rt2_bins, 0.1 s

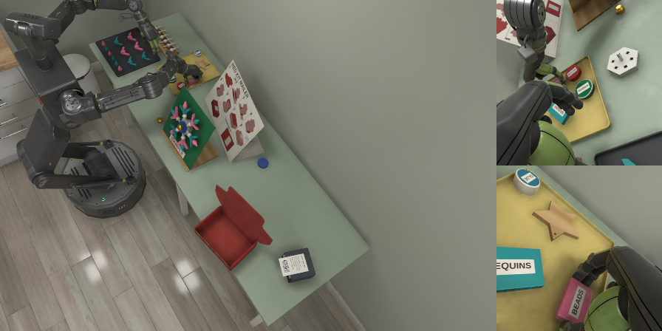R 666 -103 870, 0 0 -100, 100 -1 0, 51, tips 15 14 124, 24 80 125, 6 80 125, -10 40 65, -21 39 58. L 544 127 979, 0 0 -100, -12 99 0, 76, tips 15 -1 125, 24 -93 125, 6 -92 125, -10 -40 66, -21 -39 60. Base. Camera -3 -1313 2444, 34 33 -88, 81 -58 10

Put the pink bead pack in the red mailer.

0 128 128 128 128 128 128 161 128 128 128 128 127 128 128 128 128 128 128 127 128 128 127 128 128 128 128 128 128 52 128 128 128 128 128 128 128 128 128 128 128 128 128 128 128 128 128 128
